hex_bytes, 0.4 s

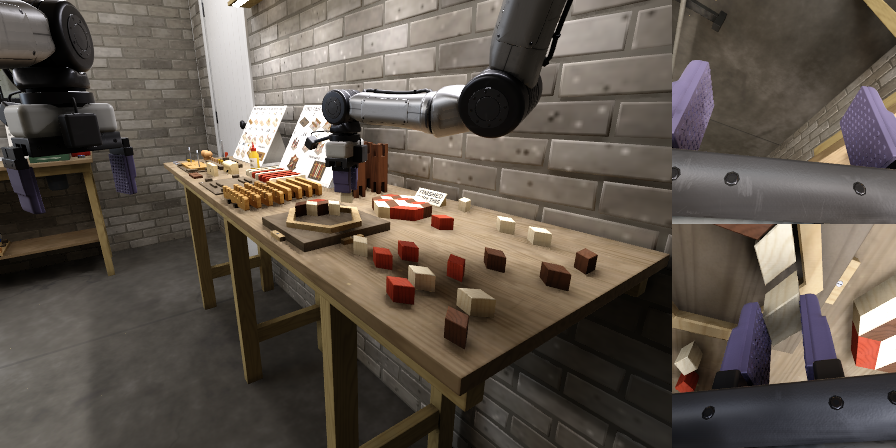R 17 184 837, 0 100 0, 46 0 89, 25. L -318 96 449, 0 100 0, 57 0 82, 94. Base. Camera 274, -1 31 95, 100 3 0

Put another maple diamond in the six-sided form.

8168168967FF80181CFEA800800800800800800000800800800
